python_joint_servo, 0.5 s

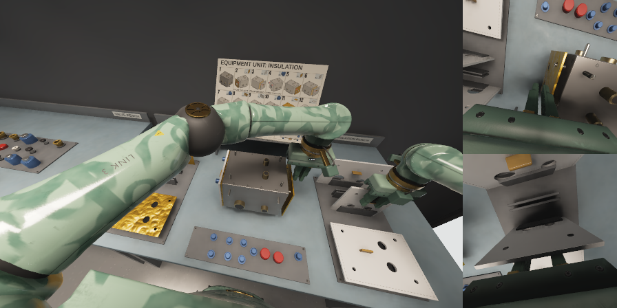R joints 65 67 -71 99 108 -100 -118, 444 -393 102, 1 0 -100, 0 -100 0, 31. L joints 94 -20 -99 50 127 -100 100, 460 -147 166, -1 0 -100, 0 100 0, 8. Torso joints 392. Base. Camera 128 14 574, 69 12 -71, 18 -98 0
right.servo_j([1.133, 1.161, -1.240, 1.730, 1.883, -1.744, -2.057])
right.gripper.move(0.031)
left.servo_j([1.645, -0.341, -1.736, 0.874, 2.216, -1.742, 1.744])
left.gripper.move(0.008)
torso.move(0.392)
base.move(0.000, 0.000, 0.000)

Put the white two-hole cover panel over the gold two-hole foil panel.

right.servo_j([1.130, 1.166, -1.236, 1.734, 1.877, -1.734, -2.062])
right.gripper.move(0.021)
left.servo_j([1.645, -0.264, -1.744, 0.987, 2.192, -1.715, 1.767])
left.gripper.move(0.009)
